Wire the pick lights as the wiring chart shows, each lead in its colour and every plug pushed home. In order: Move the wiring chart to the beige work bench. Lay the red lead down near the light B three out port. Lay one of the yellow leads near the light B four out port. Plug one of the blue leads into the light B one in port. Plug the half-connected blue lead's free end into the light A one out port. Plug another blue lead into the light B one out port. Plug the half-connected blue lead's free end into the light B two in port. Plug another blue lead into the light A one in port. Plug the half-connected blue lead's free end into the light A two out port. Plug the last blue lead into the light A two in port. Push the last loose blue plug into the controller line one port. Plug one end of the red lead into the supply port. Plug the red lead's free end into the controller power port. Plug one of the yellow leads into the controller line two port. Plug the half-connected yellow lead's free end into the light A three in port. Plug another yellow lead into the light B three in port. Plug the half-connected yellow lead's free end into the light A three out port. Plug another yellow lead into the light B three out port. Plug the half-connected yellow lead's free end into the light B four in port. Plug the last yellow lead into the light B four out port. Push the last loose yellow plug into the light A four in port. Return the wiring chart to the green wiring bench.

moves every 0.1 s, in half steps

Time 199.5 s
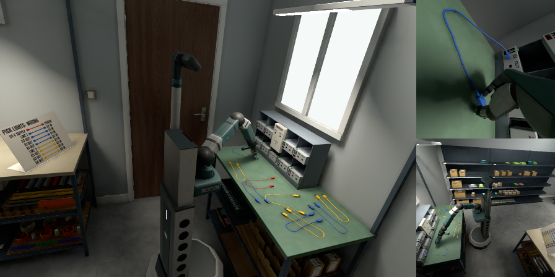C525 R624728669538592492521499598014t514526624i515567626m507543574e559621592

R500504500t501504500i501494500
Ri501493500
Rt501504500i501493499
Ri501491499
Rt500503500i501492499
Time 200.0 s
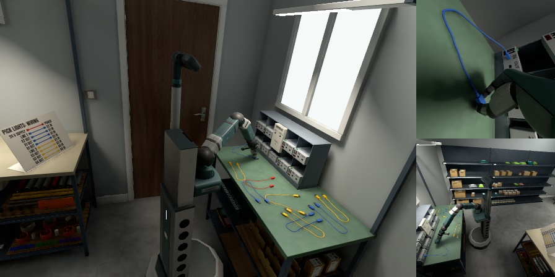C525 R624728669538592493521499598006t515531624i515561626m507543574e559621592

Rt500504500i501494500
Rt500501500i501497499
Rt500504499i501493498m500500499
R499506497498498499500i501493497m500500497
R498506496496490491500t500506499i501492498
